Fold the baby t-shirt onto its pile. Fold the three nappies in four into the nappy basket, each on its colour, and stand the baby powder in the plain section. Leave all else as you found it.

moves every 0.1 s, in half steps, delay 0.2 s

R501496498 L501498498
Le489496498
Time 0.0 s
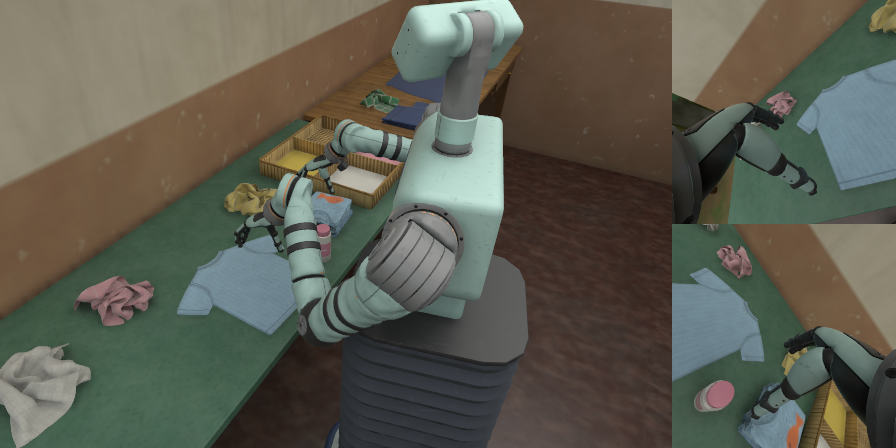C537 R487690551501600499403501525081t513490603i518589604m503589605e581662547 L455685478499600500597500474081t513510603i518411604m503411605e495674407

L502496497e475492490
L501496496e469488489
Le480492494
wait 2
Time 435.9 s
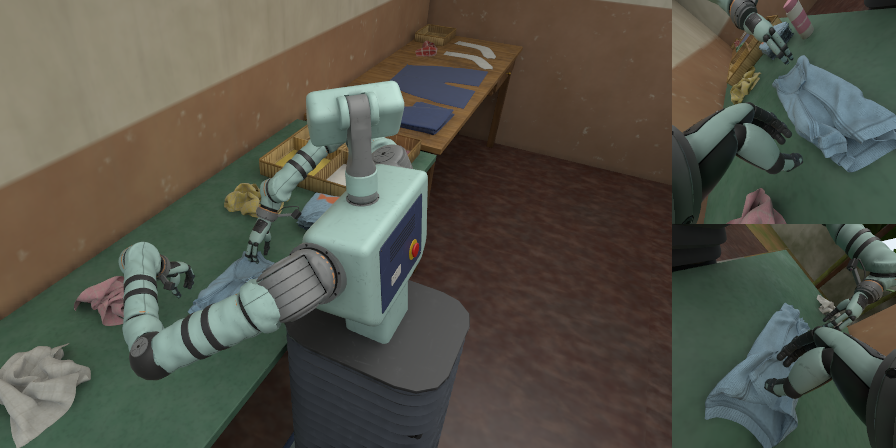C537 R446733525500600500445500417029t513518605i518561605m504560605e510657585 L400732486500600500458500409026t513480604i518442605m503442605e416690399

R475494536500496500500
R476498535500496500500
R476502532
R475504529500498500500
R480504523500496500500
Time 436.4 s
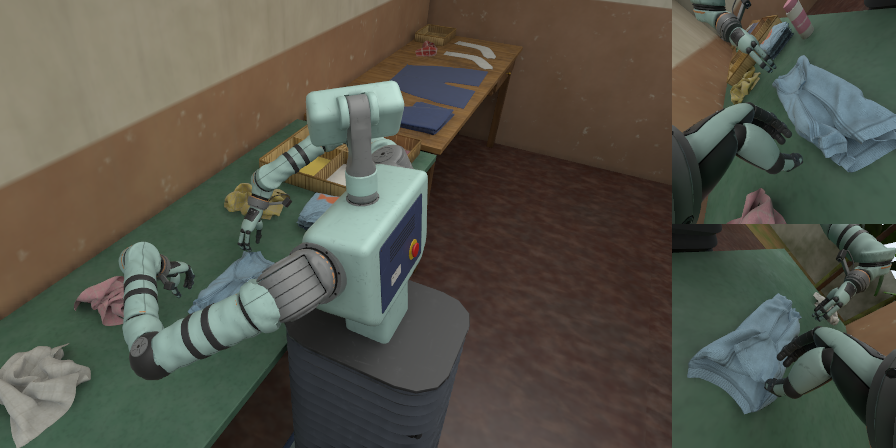C537 R439732536501600500448500415029t513518605i518561605m504560605e510659585 L400732486500600500458500409026t513480604i518442605m503442605e416690399

R487502515
R493500507
hold
hold
hold
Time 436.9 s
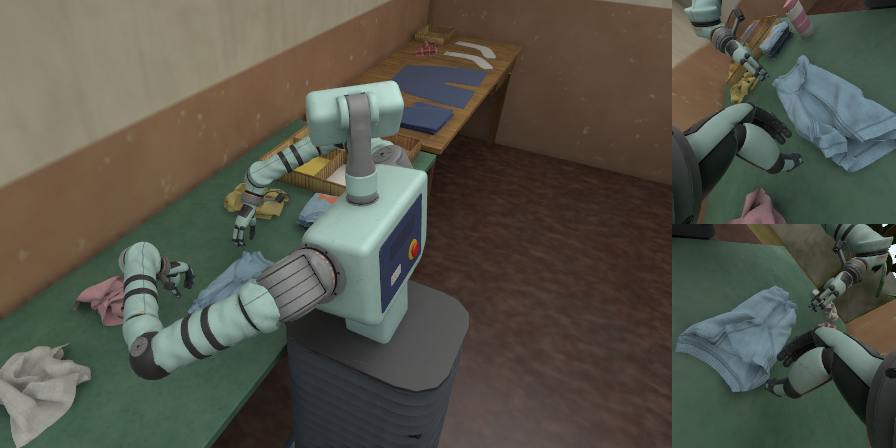C537 R434734542501600499449500414029t513518605i518561605m504560605e508662584 L400732486500600500458500409026t513480604i518442605m503442605e416690399

Rt500499500i500501500m500501500 L515494506t500503500i500497500m500497500
L531490514
L545486523
L556486528
L562490533
L563492536
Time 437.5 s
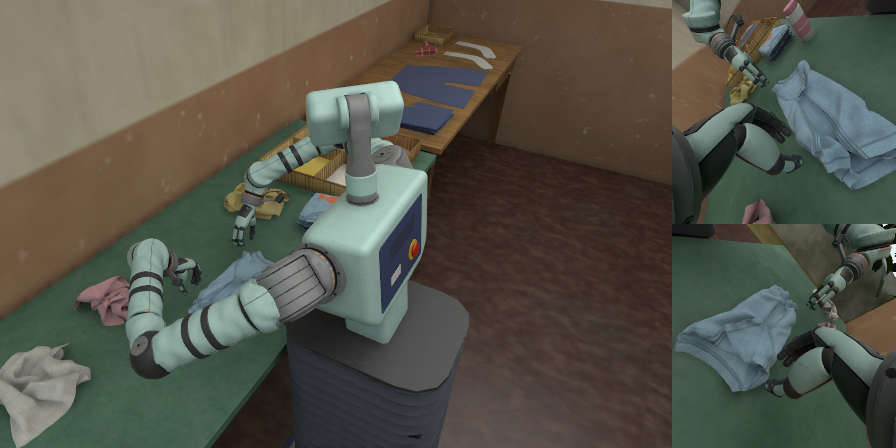C537 R433734542501600500449500414031t513518605i518562605m504561605e508662584 L406730489500600500458500409030t513482604i518439605m503439606e416690400

L558494535
L557496534
L555496533502498501500
L557494534e508516534
Re494494498 L557494537e509516540
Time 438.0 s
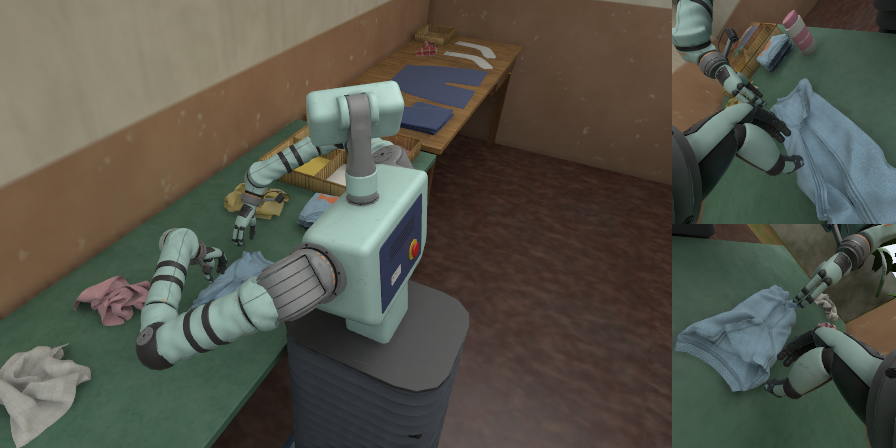C537 R434734542501600500449500414031t513518605i518562605m504561605e508662584 L422729499500600500458500409031t513483604i518439605m503439606e416692407

L556496538501500498500e509512543
L557498541e512510547
R502498497502502501500 L559500545500498500500e515512552
L559502548
R505498496500502500500 L561506549
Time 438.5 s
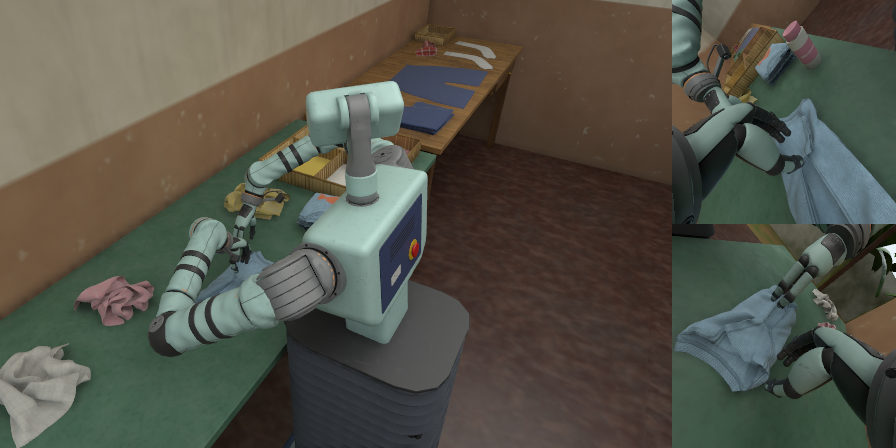C537 R433734542501600500449500414031t513518605i518562605m504561605e507661584 L437729510500600501459500409031t513483604i518439605m503439606e418695418

R505498496501502498500 L558510549
R503498495501502498500 L552512548
R503498495500502500500 L543514539
R502502497 L533516533503498499500
R502518497500502500500 L523528523
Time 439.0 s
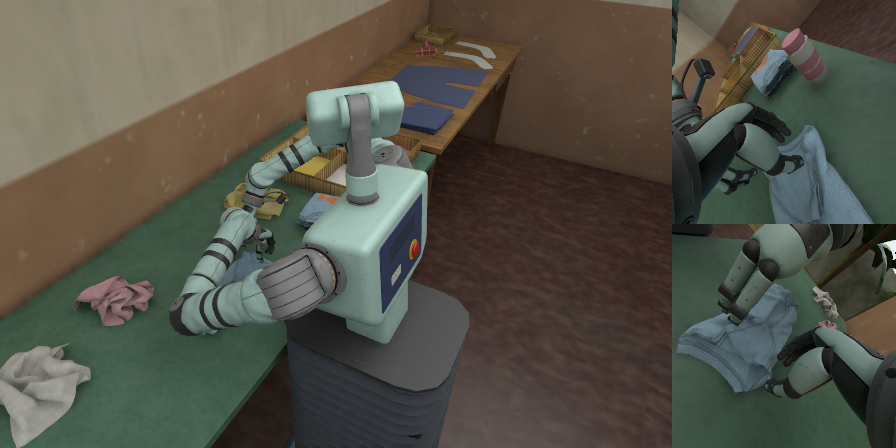C537 R434734542501600501447501415031t513518605i518562605m504561605e507661584 L452732524500600500460500408031t513483604i518439605m503439606e424698433

R502534497 L515540513
R502538497 L509540508
R502532497 L505532503
R502520497 L501518498
hold
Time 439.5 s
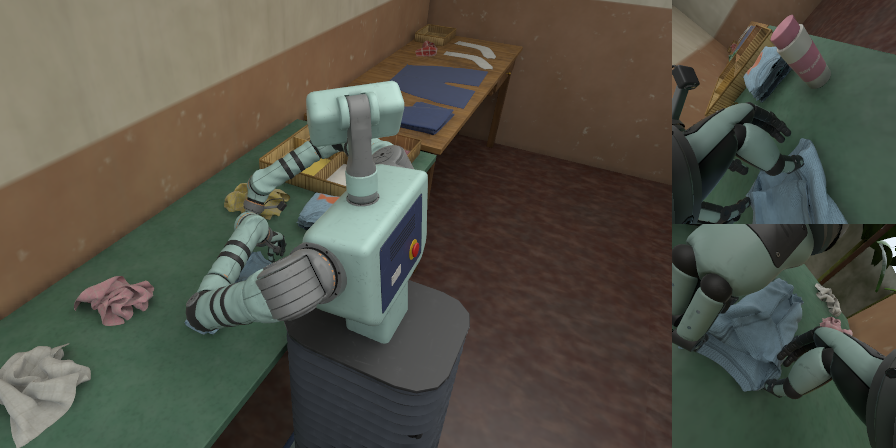C537 R435741541501600500446501416031t513518605i518562605m504561605e507665583 L458741531500600501460500408031t513483604i518439605m503439606e431702439

R501496498502500501500
R501496498 L501496498
hold
hold
hold
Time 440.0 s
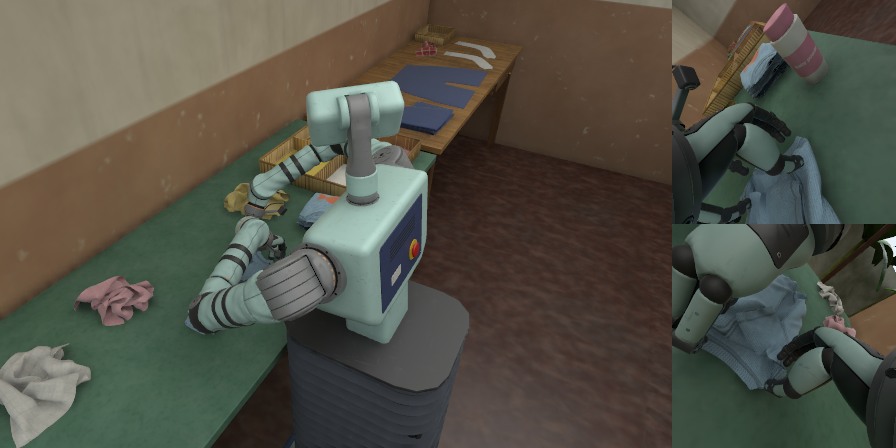C537 R435744541501600501446501416031t513518605i518562605m504561605e507667583 L458744531500600501460501408031t513483604i518439605m503439606e432703439

R501496496 L499496497
hold
L501496496
hold
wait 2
R499498497 L499500497
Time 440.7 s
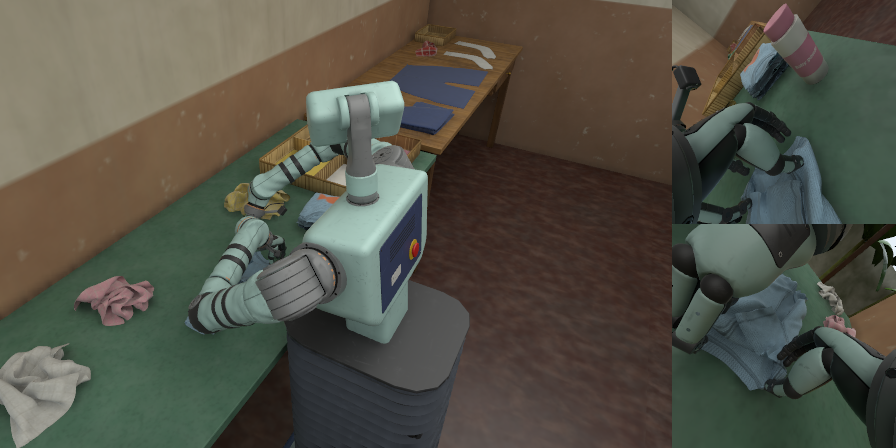C537 R435744541501600501446501416031t513518605i518562605m504561605e507667583 L458744531500600501460501408031t513483604i518439605m503439606e431703438

R499500497 L499502497
R501502498 L501502498
R502502497 L501500498
R502502497 L501500498
L502502497
R499500497 L502502497
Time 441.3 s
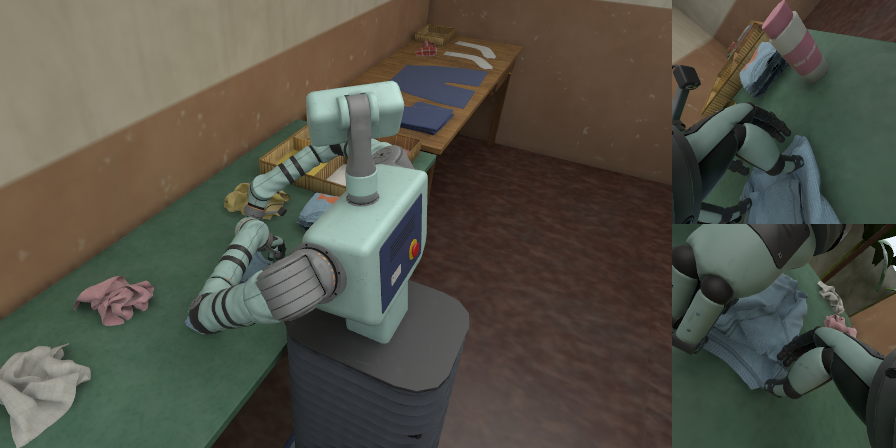C537 R435745541501600501446501416031t513518605i518562605m504561605e507667583 L458745531500600501460501408031t513483604i518439605m503439606e432703438

R499502497 L501502498
R501502498 L499502497
R501502498 L499502497
L501502498
R501500496 L501502498
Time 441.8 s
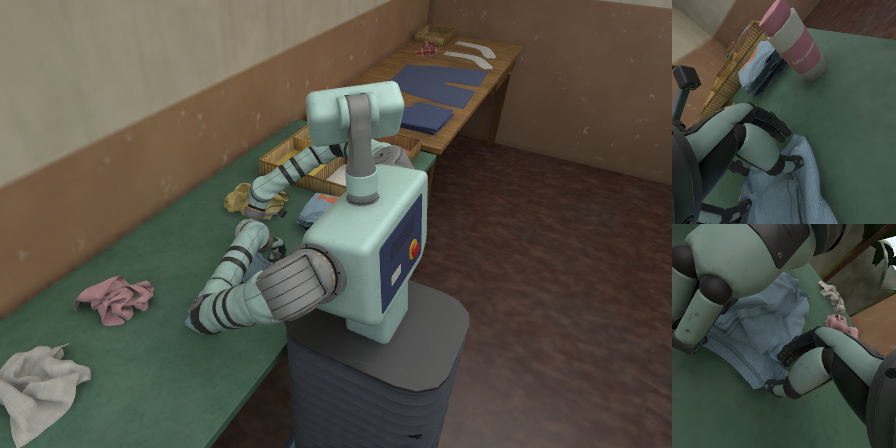C537 R435746541501600501446501416031t513518605i518562605m504561605e507668582 L458746531500600501461501408031t513483604i518439605m503439606e432704438

R501502496 L501502496
R501502498 L501502496
hold
hold
L501496498
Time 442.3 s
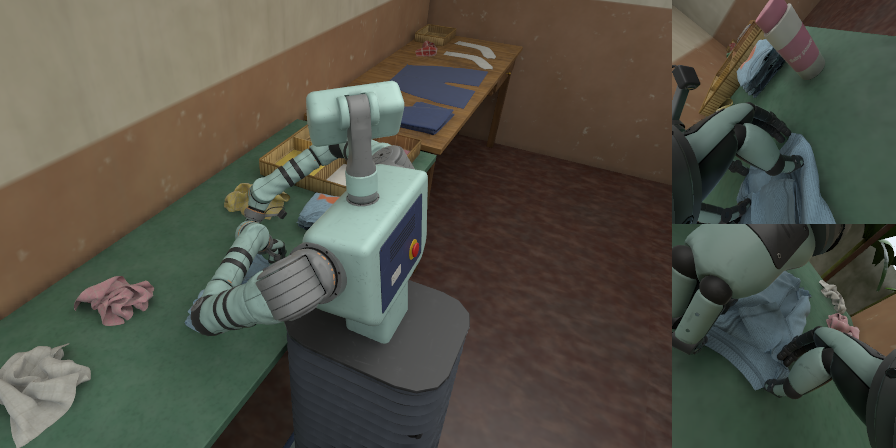C537 R435747541501600501446501416031t513518605i518562605m504561605e506669582 L458747531500600501460501408031t513483604i518439605m503439606e433705438

hold
Rt500503500i500498500m500498500 Lt500497500i500502500m500503500
R502500497t500505500i500495500m500495500 Lt500495500i500504500m500506500
Rt500505500 Lt500495500i500504500
R499500497t500505500i500495500m500495500 Lt500496500i500504500m500506499
R499502497t500505500i500495500m500495500 Lt500496500i500504500m500506499
R501502498i500495500m500495500 Lt500496500i500504500m500505500
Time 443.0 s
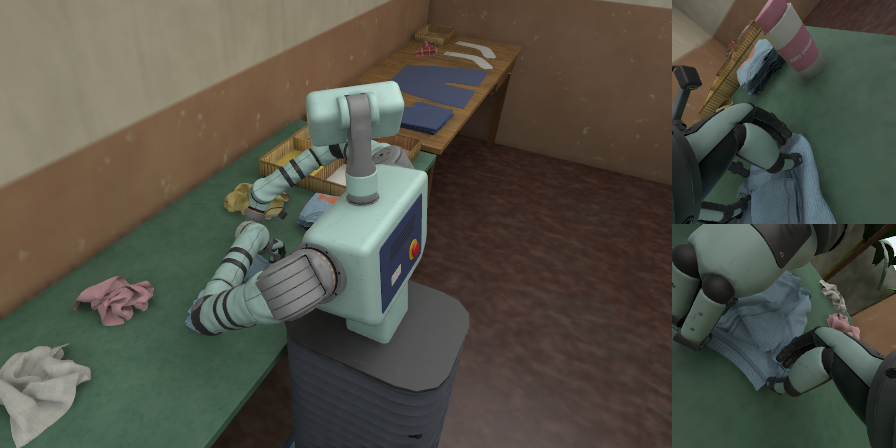C537 R435748541501600501446501416023t513522605i518557605m504557605e507669582 L458747531500600501460501408023t513478604i518442605m503444606e433705438

R501502498t500505500i500495500m500495500 Li500504500m500504500
Rt500505500i500495500m500495500 Lt500496500i500504500m500504500
Rt500505500i500495500m500495500 Lt500496500i500504500m500505500
R503502499t500505500i500494500m500495500 Lt500496500i500504500m500505500
Rt500506500i500494500m500495500 Lt500496500i500504500m500505500
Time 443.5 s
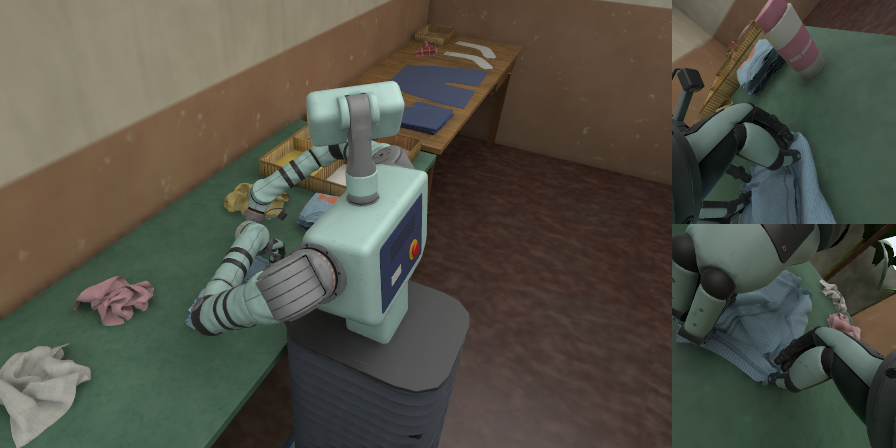C537 R434748541501600501446501416010t513528605i518551606m504551605e506670582 L458747531500600501461501408012t513474604i518448605m503451605e433704438

Rt500506500i500494500m500495500 Lt500496500i500505500m500505500
Rt500506500i500493500m500495500 L501500498t500496500i500505500m500505500
Rt500508499i500492498m500494499 Lt500495500i500505500m500505500
Rt500509498i500492497m500493499 L501502498t500495500i500505500m500505500
Rt500507498i500496499m500498499 L501502498t500495500i500505499
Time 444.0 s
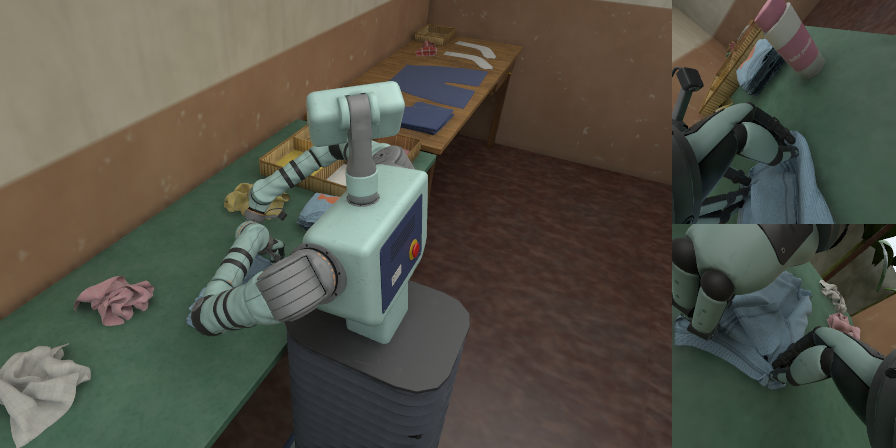C537 R434748541500600500446501416001t513532606i518546606m503545606e506670582 L458748531500600501461501408000t513468605i518454605m503458605e433705438

Rt501512496i499495498m500497498 L501502498t499495500i500506499
Rt501517495i499494497m501496497 L500502500t500493499
R501500498i499492497m501495498 Lt500494498i500502499m501502499
L499502497t501490496i499505498m501503498
R500502500 Lt501486495i499507497m501504498
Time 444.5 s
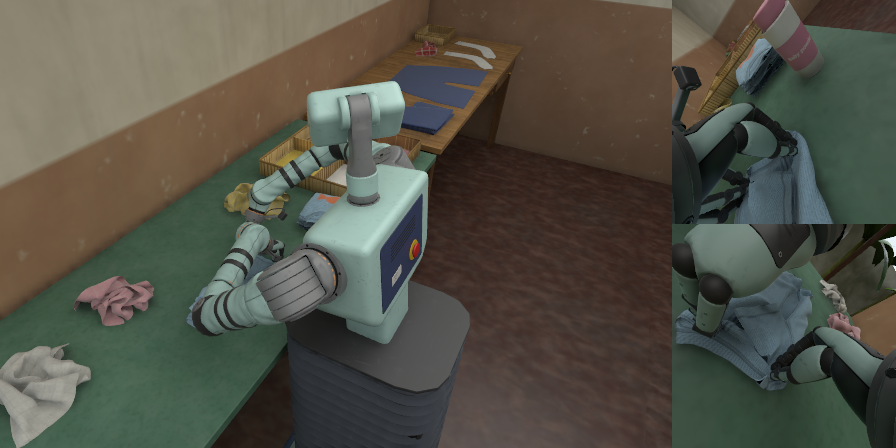C537 R435748541500600501446501416000t512534606i518540604m503544606e506670582 L458748531500600501460501408000t513466606i518459605m503461606e433705438

Ri499495498
hold
Rt502514495
Lt502488496
hold
hold
L498502499
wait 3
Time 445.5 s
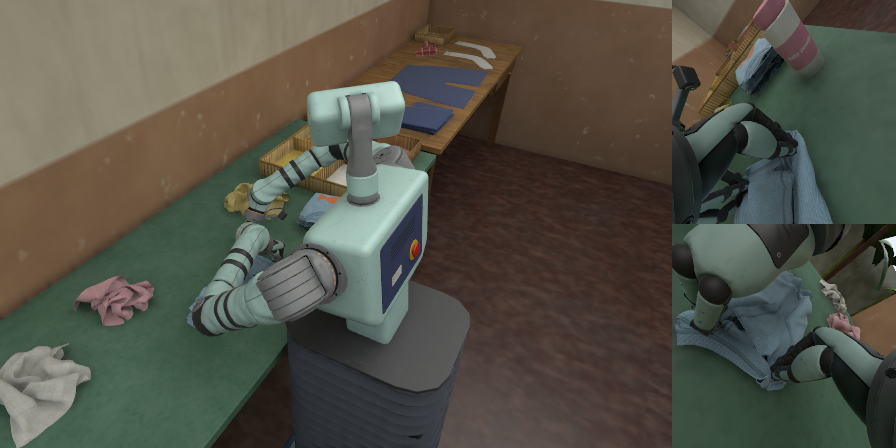C537 R434748541500600501446501416000t511534606i518539604m504544606e506670582 L458748531500600501461501408000t512464605i518461604m504463605e433705438

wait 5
R501496498t503522492i499490496m500492496 L498496496t503480492i498509496m500505497
R501490496501500498500t505531486i498484492m500488494 L497490493501500498500t504471486i497515492m501508495
R499484494502500497500t506534483i498482490m500488493 L498482492504500498500t505469484i497517491m501509494
R499476494504500498500 L497476491507498497500
R497472493m502487493 L498472489
R500474493504500498500 L498472489504500498500i497517490
R499478494 L498478492504500498500
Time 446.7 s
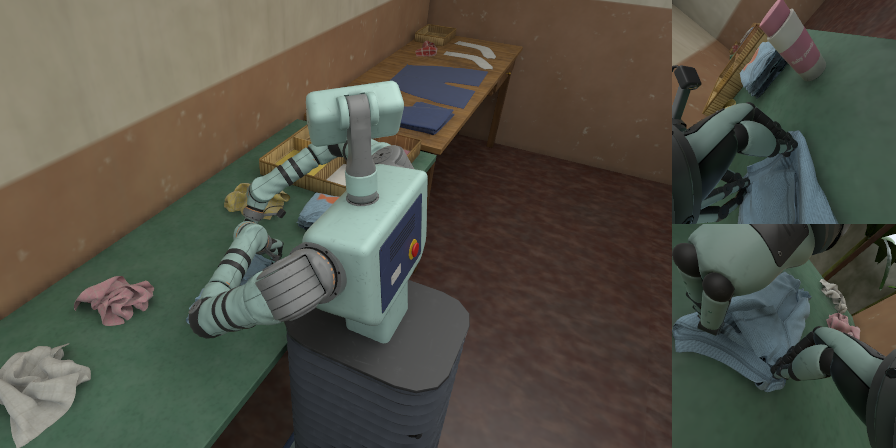C537 R434745541502600502446503416000t511537605i517537604m506545606e506668582 L457745530501600503461504408000t511460604i518461604m503463605e432705436

R499486497 L499486494502500497500
R499490497 L501492496501500498500t501504500i500497501m500496500
Lt501504501
hold
Lt503488495i498509496m501502498
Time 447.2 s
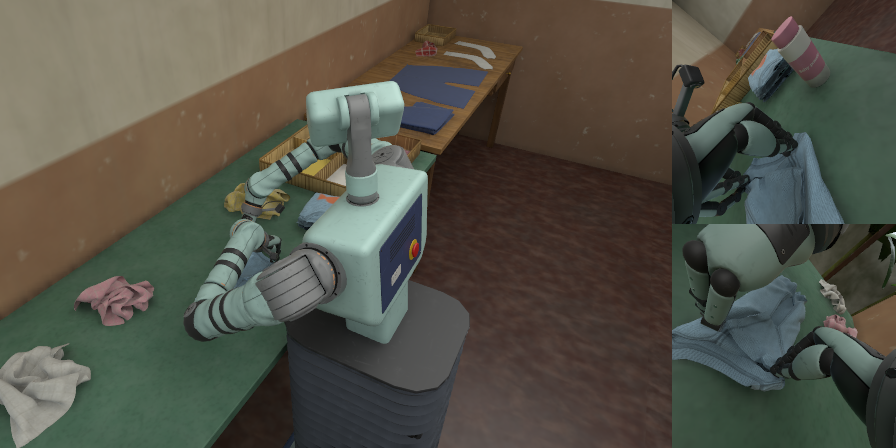C537 R434741540503600504446505416000t510539604i517536603m501545606e505664582 L457741529503600506461507408000t511460604i518461604m503462605e430704434

Lt503485494i498511495m501504498
Lt503486494
Lt503485493i498513495m500505498
Li499511495m500505497
Lt503488495i498510496m500504498
Lt501505502i498497501m500498501
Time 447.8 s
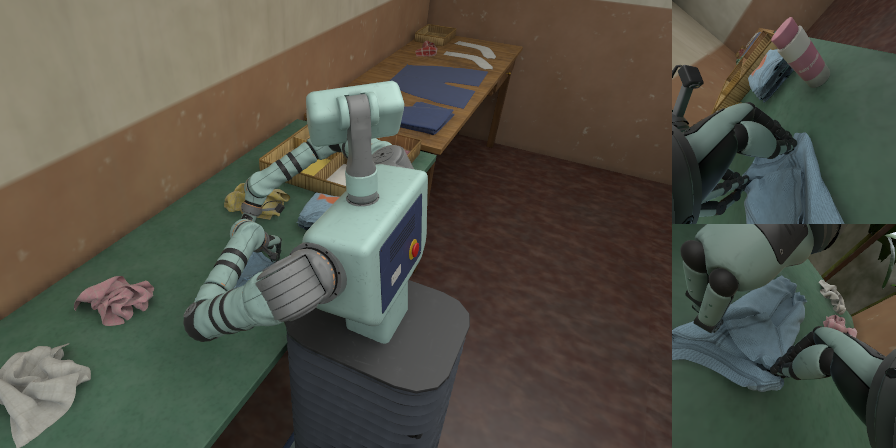C537 R434741540503600504446505416000t510542604i517537604m502543606e505664582 L457741529503600506461507408000t511459603i518459605m504460605e430704434

hold
hold
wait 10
L498496499t502505501i500498500m500498500
L498496499497500501500t502513502i501490502m500489501
L497498501495500504500t502521502i500482502m499480501
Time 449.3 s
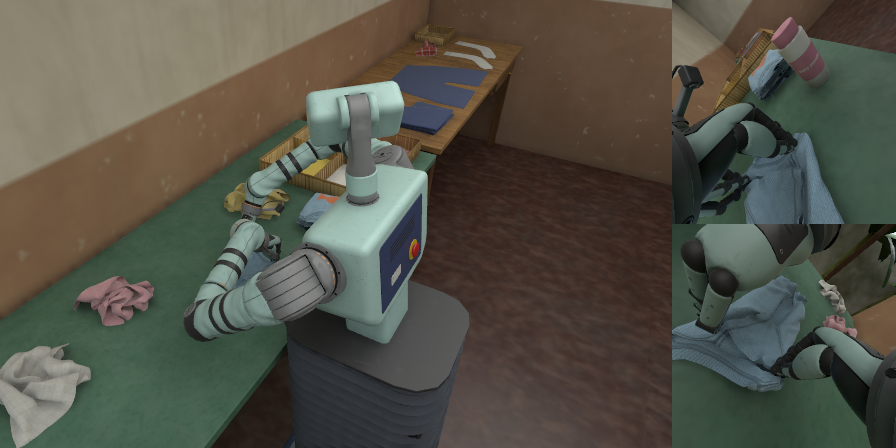C537 R434741540503600504446505416000t510542604i517537604m502543606e505664582 L457741529503600506461507408000t511460604i518459605m503459605e430704434

L496498499494500505500t502524502i501476501m499476502
L496500499493502503500t501519500i499481500m501486500
L498502499i499487498m501492499
L501508498499500502500t500506499i499494498
L499514497
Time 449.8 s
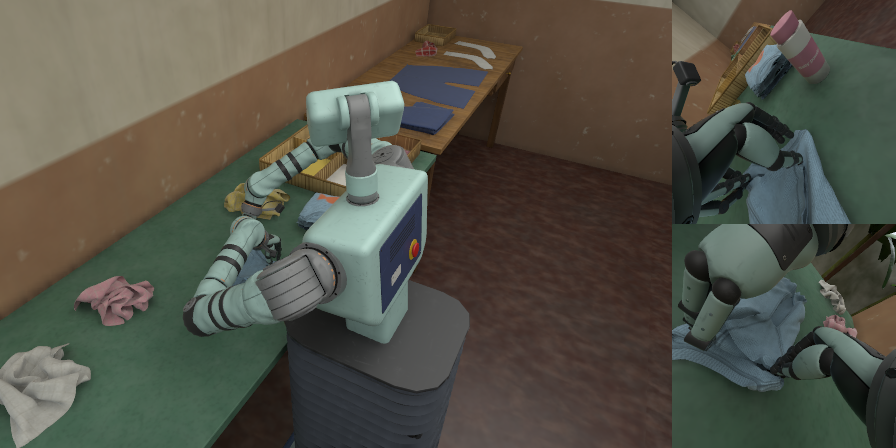C537 R434741540503600504446505416000t510542604i517537604m502543606e505664582 L455741529501600501461502408030t513481606i519440607m502437607e429702436

L499514497
L501510498
L501504498
hold
hold
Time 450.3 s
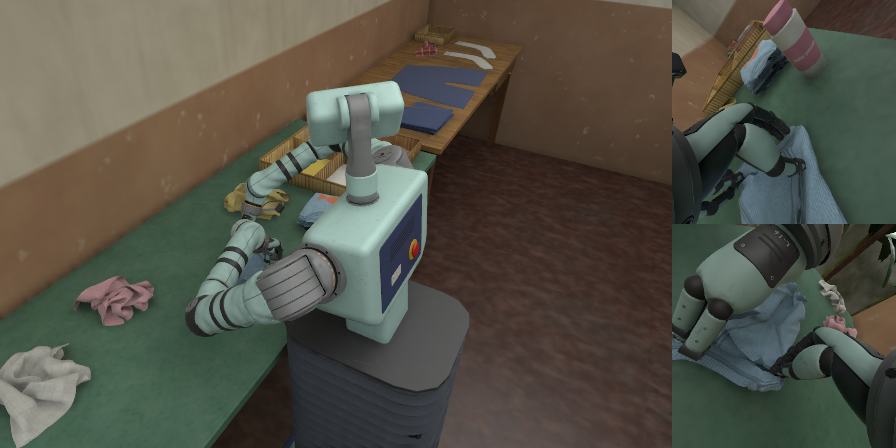C537 R434741540503600504446505416000t510542604i517537604m502543606e505664582 L455745529500600501461501408040t513487605i518434605m503434605e430703436

hold
L501500498
L501502498
L502502497
L501502496
L499502497
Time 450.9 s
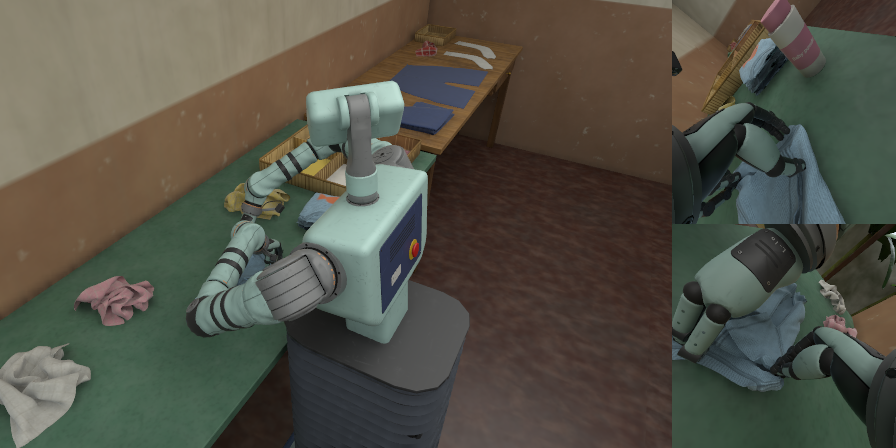C537 R434741540503600504446505416000t510542604i517537604m502543606e505664582 L455746529500600501461501408040t513487605i518434605m503434605e431704436

L501502498
L501502498
L501502498
L502502497
L502502497
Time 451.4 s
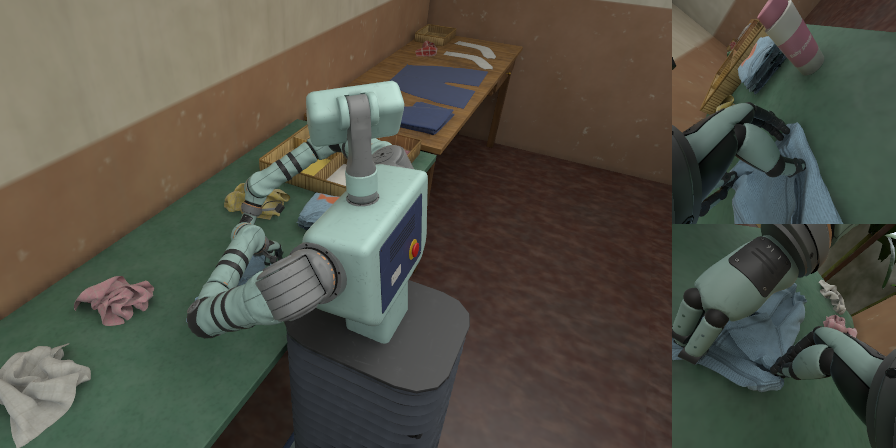C537 R434741540503600504446505416000t510542604i517537603m502543606e505664582 L455747529500600501461501408040t513487605i518434605m503434605e431704436

L501504498
hold
L499502497
hold
hold
Lt500496500i500503500m500503500
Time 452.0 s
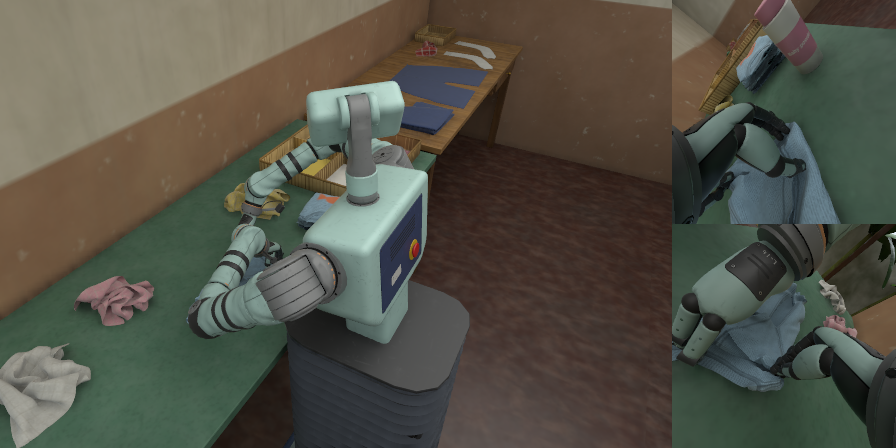C537 R434741540503600504446505416000t510542604i517537603m502543606e505664582 L455748529500600501461501408041t513488604i518434605m503434605e432705436

Lt500494500i500505500m500505500
Li500505500m500505500
Li500506500m500505500
Lt500495500i500506500m500505500
L501502498t500495500i500506500m500505500
Lt500495500i500506500m500505500
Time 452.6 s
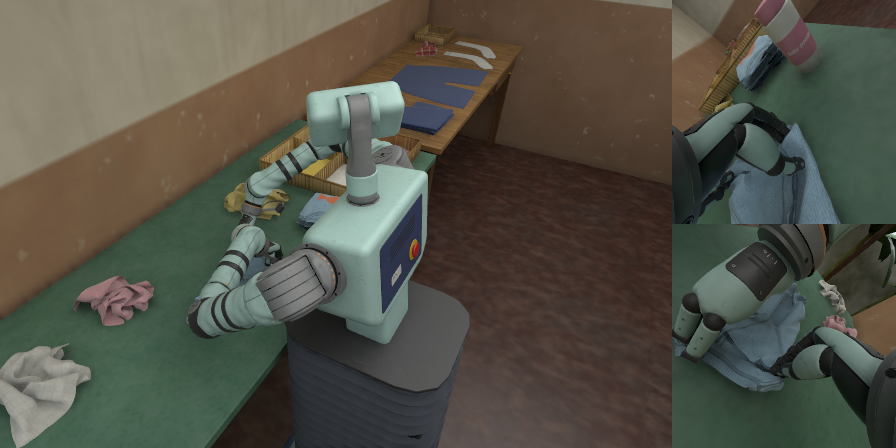C537 R434741540503600504446505416000t510542604i517537603m502543606e505664582 L455748529500600500461500408032t513485605i518440606m503440605e431704436

Lt500494500i500506500m500505500
Lt500494500i500506500m500505500
R501498498 Lt500493500i500506500m500505500
Lt500492500i500507500m500505500
Lt501497500i500507500m500506500
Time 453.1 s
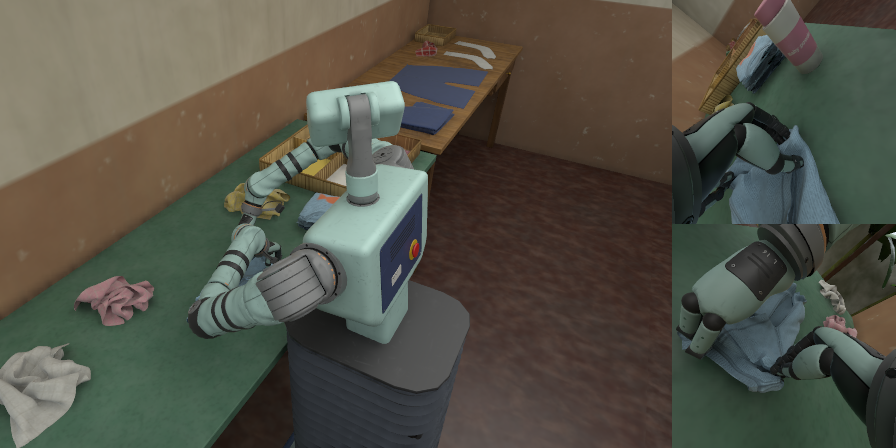C537 R434741540503600504446505416000t510542604i517537603m502543606e505664582 L455748529500600500461500408022t512482605i518448606m503447605e431704436

Lt501498499i500508499m500506500
Li500508498m500506500
Li500508498m500506500
Lm500506499
Lm500506500
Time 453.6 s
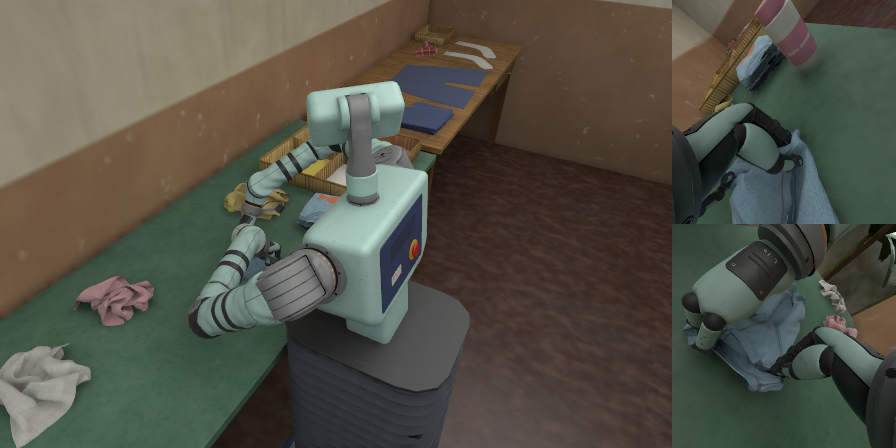C537 R434741540503600504446505416000t510542604i517537603m502543606e505664582 L455748529500600501461500408013t512481605i518457606m503455606e431704436

Lt501492499i499502499m500501499
Lt501486498i499505498m501502498
Lt502484497i499506497m501502498
hold
hold
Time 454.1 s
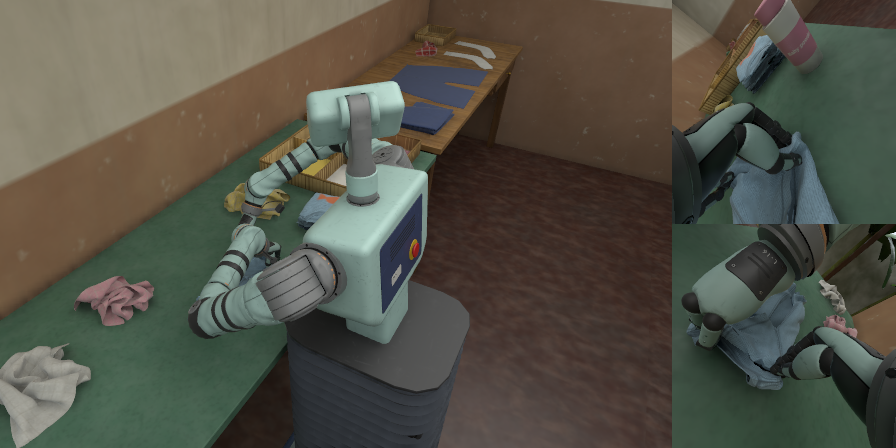C537 R434741540503600504446505416000t510542604i517537603m502543606e505664582 L455748529500600501461501408005t512478604i518460605m504460604e431705436

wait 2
L501492496t502487497i498507497m500504498
L498488492504500498500t503478493i498513494m500506497
L497480493505500496500t504472488i497518490m500509494
L498474492505500496500t504471488i498519490m500510495
L497472491504500498500t504471487i498519489
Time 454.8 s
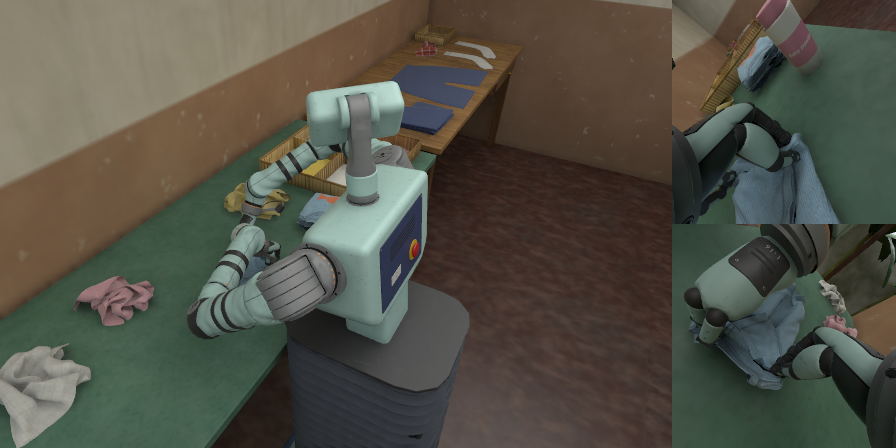C537 R434741540503600504446505416000t510542604i517537603m502543606e505664582 L455747529501600502461502408002t512475604i517460605m504460605e431705435

L497474491506500499500
L497478493504500498500t504469487i497519489m500512494
L499484494502500497500
L499490497
Lt504469486
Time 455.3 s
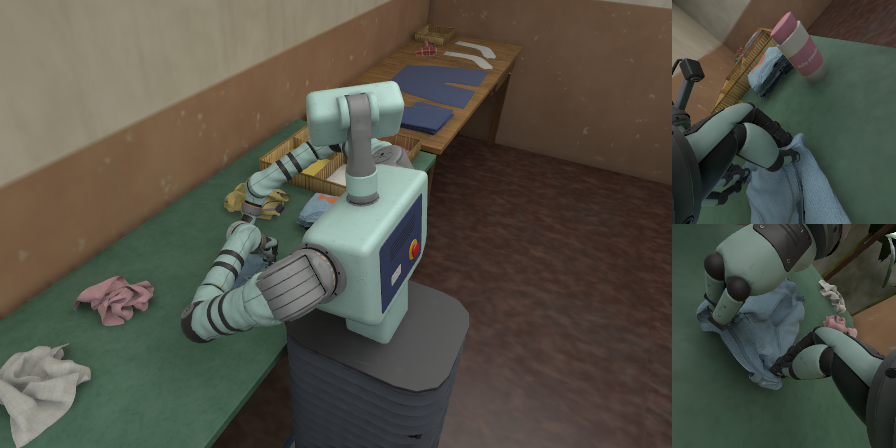C537 R434741540503600504446505416000t510542604i517537603m502543606e505664582 L454741527503600506461506408001t512475604i518461604m505461606e429703432

L501496498
hold
R501494496 L501494496
R498486492503500499500 L500488493503500499500
R496478488504500498500 L500478490
R494468481504500498500 L497470483506500499500
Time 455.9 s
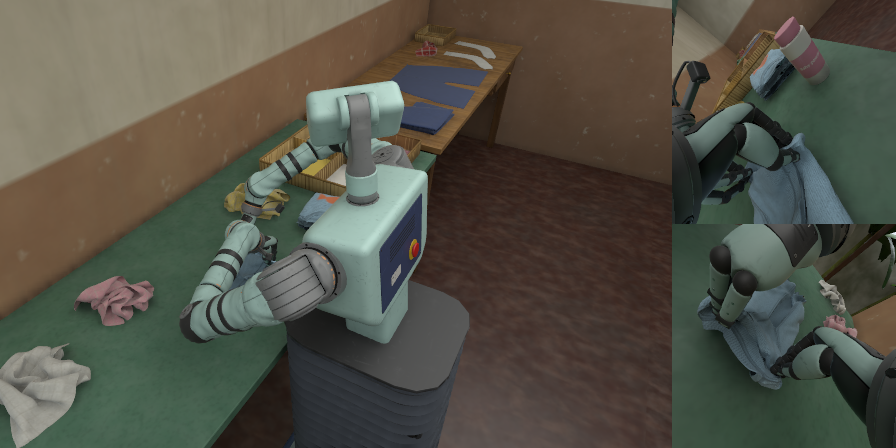C537 R434741540503600504446505416000t510542604i517537603m502543606e505664582 L454740527504600506461507408001t512475604i518461604m503461606e428703432

R491462477504500498500 L493464478507500497500
R489462473505500496500 L493466476508500496500
R488466472507500497500 L494470474508500496500
R486468471507500497500 L490472472508500496500
R487470467505500496500 L487472469508500496500
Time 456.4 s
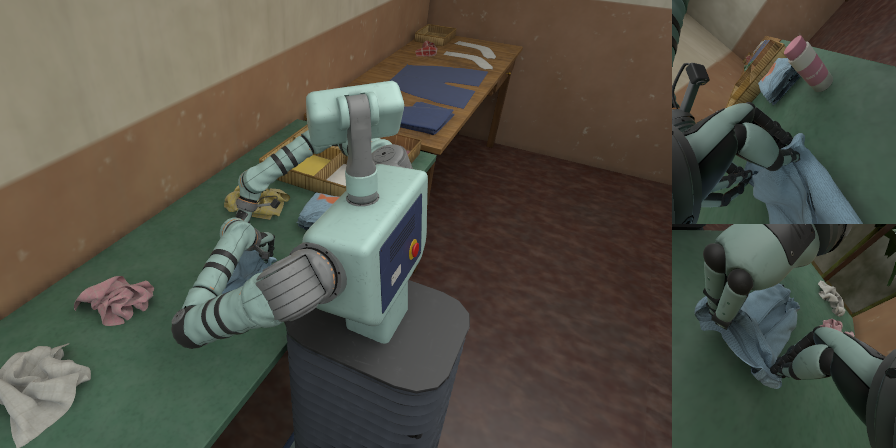C537 R432733536505600508446509416000t510542604i517537603m502543606e501658581 L453733523506599512461513409001t512475604i518461604m503461606e425702426

R483472464505500496500 L485472468508500496500
R482472463507500497500 L484474467509500494500
R483476462507500497500 L480476465509500494500
R483482462507500497500e462480471 L480482462509500497500
R481488460507500497500 L480488462511500495500
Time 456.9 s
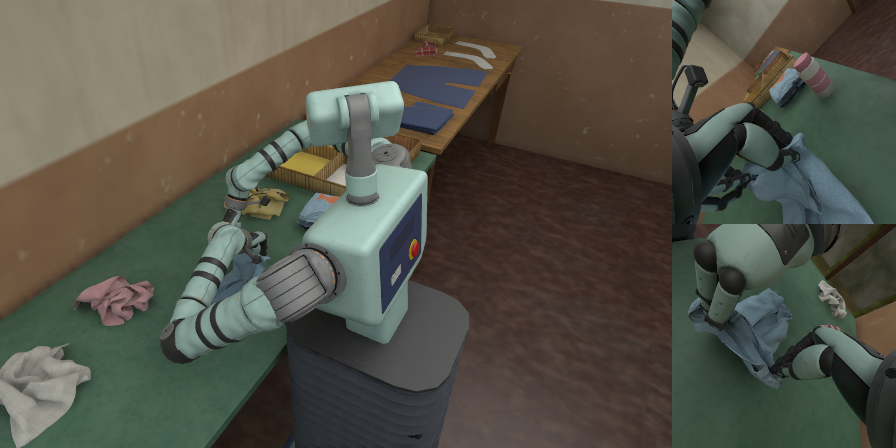C537 R427726527508599513447516417000t510542604i517536603m502543606e493652576 L449726515510598520462522410001t512475604i518461605m503461606e422701415

R480490462507500497500 L482494463509500494500
R481496460507500497500 L483498462509500494500e512510450
R479498459508500496500 L483500462512500493500
R479500459508500496500 L483502462512500493500
R481502460508500498500 L481502460511500495500
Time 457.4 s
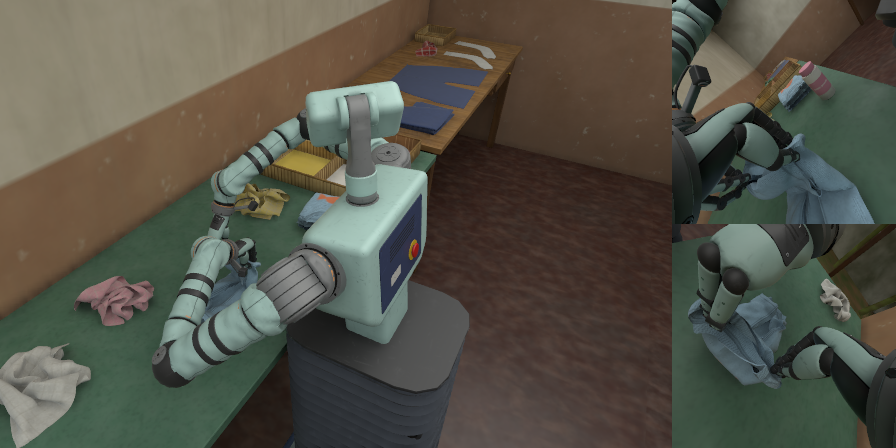C537 R422723517511597520447523418000t510542604i517536603m502543606e482648568 L444723505514595529464532412001t512474604i518461605m503461606e423702401

R481502460508500498500 L483502462511500495500
R479500459508500496500 L483504464512500493500
R480504462508500496500 L482508466510500492500
R482508463507500497500 L481510468509500494500
R482514463507500497500 L483516469511500495500
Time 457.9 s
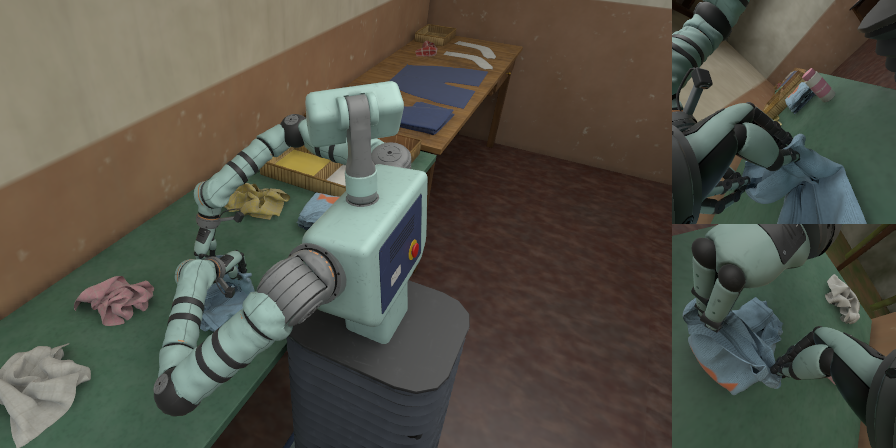C537 R416724506515595527449531420000t510542604i517536603m502543606e473648556 L438724495520590539466544417001t512474604i518461605m503461606e428704387

R483518464507500497500 L485520468511500495500
R485524465507500497500 L487524469509500494500
R487528467508500498500 L490526472509500494500
R488530472506500499500 L491526474509500497500
R490528476506500499500 L489528478507500497500
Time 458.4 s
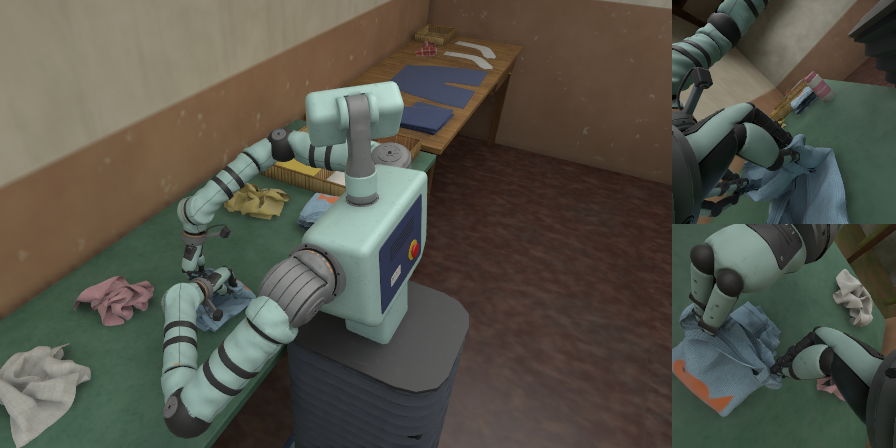C537 R410729496519592534450539422000t510542604i517536603m502543606e465652542 L433729486525585547469553421001t512474604i518461605m503461606e435706379

R492522483 L491524484504500498500
R495516489502500501500 L496516488504500498500
R501506496 L499506494
Re497498491
Rt506526486m502491495
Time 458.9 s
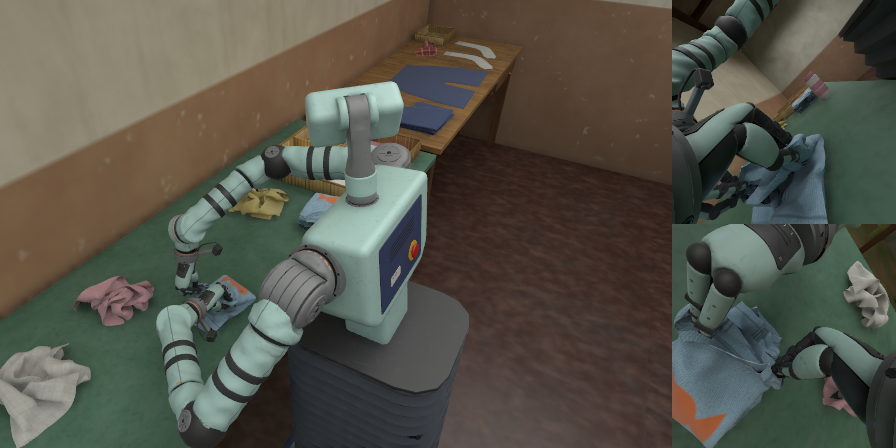C537 R407737490521590538451543424000t510543603i517536603m502541605e463658532 L430736481527580553471559425001t512474604i518461605m503461606e442710376

hold
hold
Rm501490495
R502496504 L503498502
R504496505 L505498503
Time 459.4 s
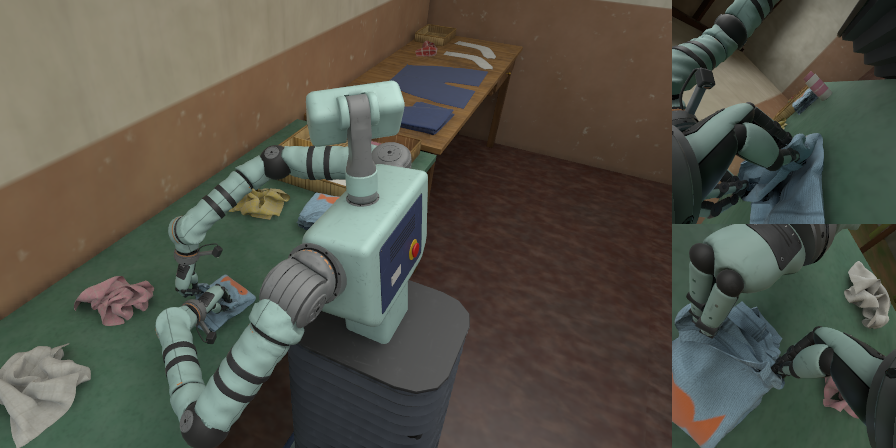C537 R407737490521590538451543424000t511543603i518537603m503541605e462658531 L430736480527580553471559425001t512474604i518461605m503461606e442710376

hold
Rm500489494
L502496501
R503498499
R501498498501500498500 L501498498
R502498494 L499500497
R500500490 L496500495
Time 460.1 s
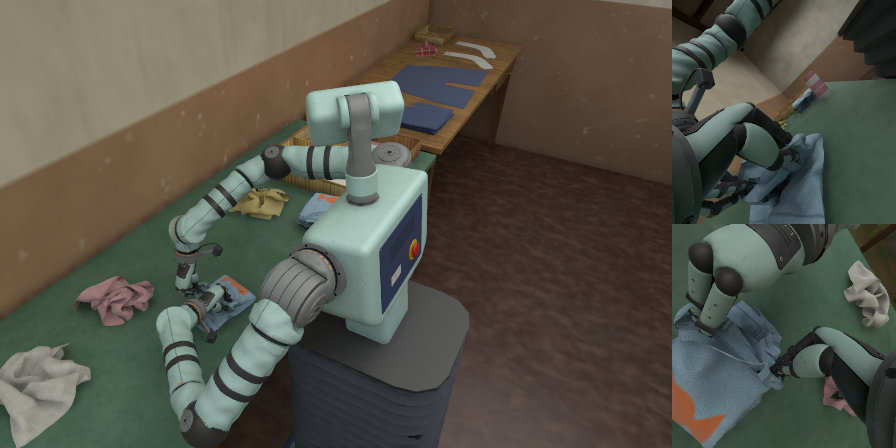C537 R407737490521590538451543424000t511543604i518537603m504541605e463658532 L431736481527580553471559425001t512474604i518461605m503461606e442710377

R496502485502500501500 L496500492501502498500
R494502481503500499500 L494502491
R492502483 L494502491503500499500
R494502481t506527485 L496500492
R496502481503500499500 L496502492
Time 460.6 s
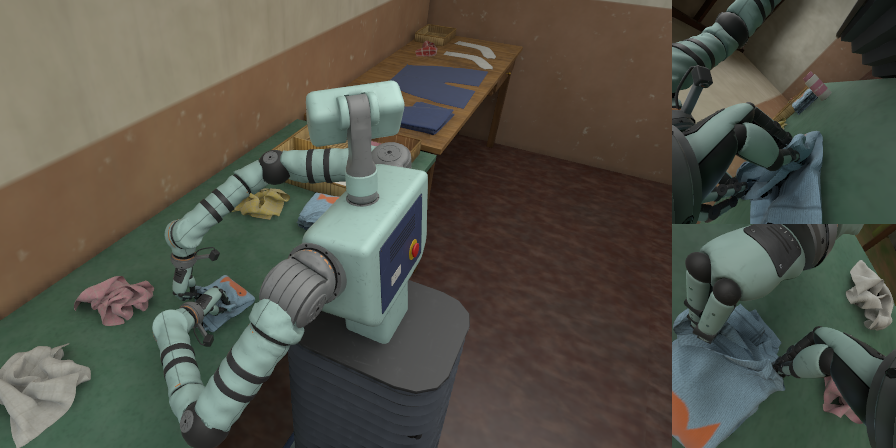C537 R406738487522589539451545425000t511543604i518537603m504541605e462660526 L429737479529580553470560426001t512474604i518461605m503461606e442710376

R497500483t502496501i500505502m499501500 L497502493
R496498488t502494501 L499500494501502498500
R499498494 L499498497
R501498498t502499500i499500500m500499499
Rt503504499i499497499m501497499
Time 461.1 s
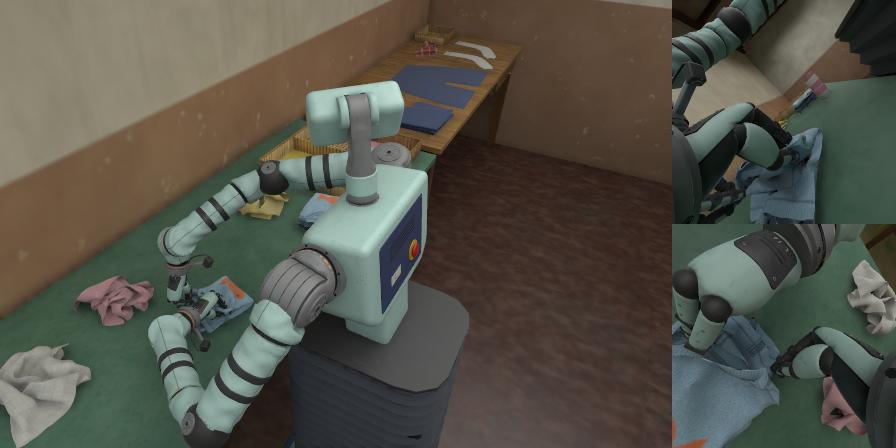C537 R403739482523589540451546426000t511542604i518540605m503542605e461663519 L427738477529579554471561427001t512474604i518461605m503461606e443711376

Rt503505498i499496498
Rt503503499i500497499
Rt503502499i500498499m500498499
Rt503508496i499495497m500496497 Lt504470487
Rt503503498i499499499m500500498 Lt503475491i498513493m501506495
Rt502490501i501511502m500510501 Lt502491497i500495500m500490500
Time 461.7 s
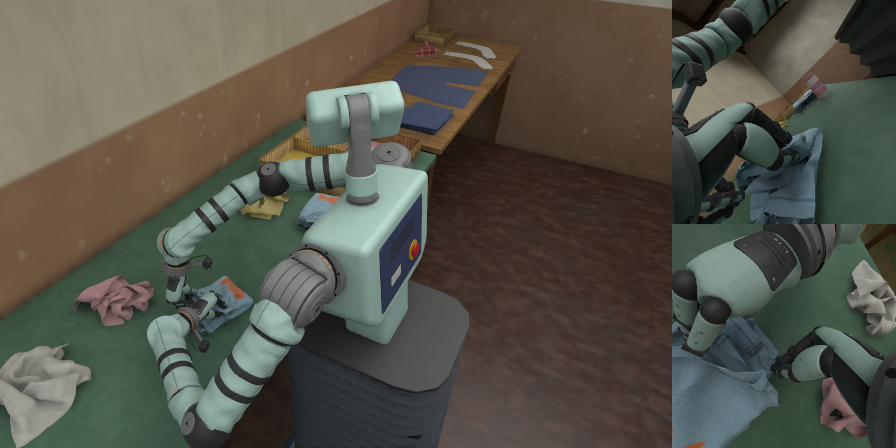C537 R403739482522589540451546426000t511541603i518539604m503541605e461663518 L427738477530579554471562427001t512474604i518461605m503461606e443710376

Rt503481502i501520502m499517502 Lt501506500i500483501m500481500
Ri501521501m499518501 Lt501510500i500480500m499481499
Rt503481502m501512500 Lt501513501i499482499m499485499
Ri500509499 Lt500507500i500490499m500493499
Lt500502500i500497500m500498500
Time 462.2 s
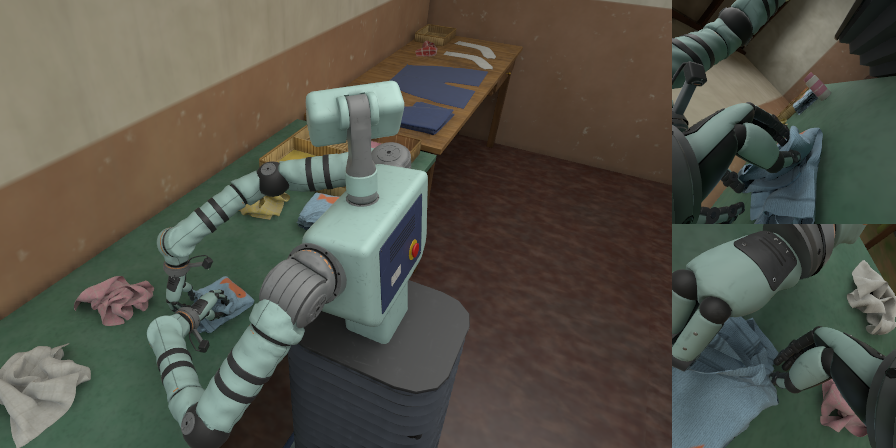C537 R403739482522589540451546426018t513526604i518555606m502557606e461663518 L427738477530579554471562427022t513478604i518444605m504443606e443710376

Li500501501
hold
hold
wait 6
R500494493496500502500 L500494493495498504500
R494490484493500503500 L496490485490498508500
